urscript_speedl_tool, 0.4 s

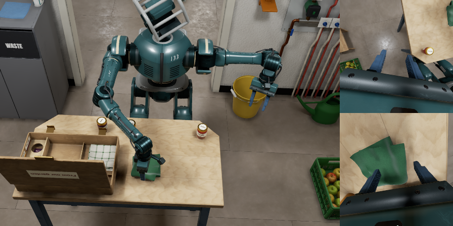R -68 1532 983, 1 100 5, -17 6 -98, 83. L 436 1285 1175, -17 93 -34, -90 0 45, 50. Base. Camera 1586, 2 75 66, 100 -3 0

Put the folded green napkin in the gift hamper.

speedl(in_tool([0.000, -0.005, -0.001, 0.00, 0.00, 0.00]), a=5) # right
rq_move(60) # right
speedl(in_tool([0.000, 0.000, 0.000, 0.00, 0.00, 0.00]), a=5) # left
rq_move(139) # left
set_base([0.000, 0.000, 0.000])
